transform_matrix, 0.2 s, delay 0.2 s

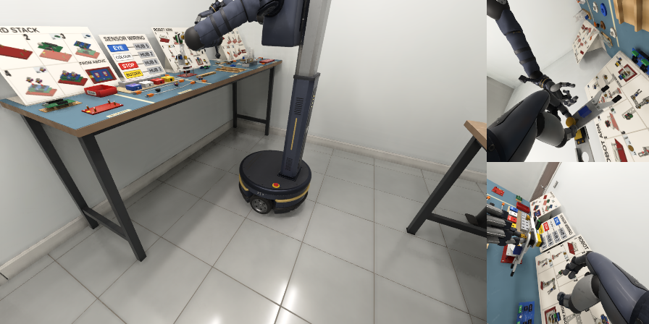R 700 -161 1103, 15 21 -97, 56 79 26, 34, tips 15 23 124, 23 71 125, 6 71 125, -10 40 66, -21 39 60. L 611 -27 1081, 100 1 0, 0 97 -26, 6, tips 16 -32 124, 15 -61 125, 6 -44 69, -10 -40 61, -21 -40 55. Base. Camera -370 1203 1127, 39 -73 -55, -88 -48 2
right matrix: -0.818 0.557 0.147 0.700 0.576 0.790 0.209 -0.161 0.000 0.255 -0.967 1.103; gripper: 0.034; thumb: 0.015 0.023 0.124; index: 0.023 0.071 0.125; middle: 0.006 0.071 0.125; ring: -0.010 0.040 0.066; little: -0.021 0.039 0.060
left matrix: 0.005 -0.004 1.000 0.611 -0.255 0.967 0.006 -0.027 -0.967 -0.255 0.004 1.081; gripper: 0.006; thumb: 0.016 -0.032 0.124; index: 0.015 -0.061 0.125; middle: 0.006 -0.044 0.069; ring: -0.010 -0.040 0.061; little: -0.021 -0.040 0.055
base: 0.000 0.000 0.000

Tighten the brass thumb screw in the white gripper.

right matrix: -0.817 0.557 0.147 0.700 0.576 0.790 0.209 -0.161 0.000 0.255 -0.967 1.103; index: 0.023 0.070 0.125
left matrix: -0.007 -0.001 1.000 0.611 0.508 0.861 0.004 -0.027 -0.861 0.508 -0.005 1.081; gripper: 0.000; thumb: 0.016 -0.040 0.122; index: 0.017 -0.052 0.123; middle: 0.006 -0.044 0.066; ring: -0.009 -0.040 0.058; little: -0.021 -0.041 0.053
